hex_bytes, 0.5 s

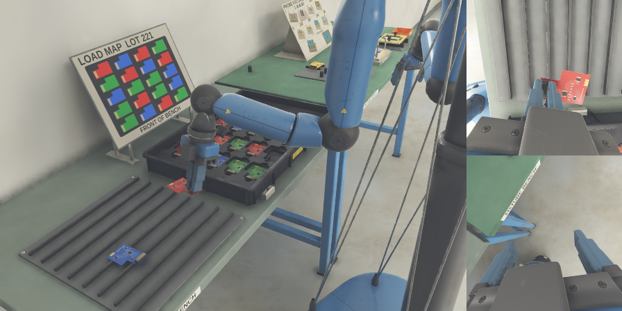R 619 615 1537, -8 90 43, 98 0 19, 94. L -127 630 917, -20 96 -20, -71 0 71, 10. Base. Camera 729, -2 51 86, 100 4 0

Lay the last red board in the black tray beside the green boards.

8008008008008008000002FE8956516AF849C3FFFF800800800
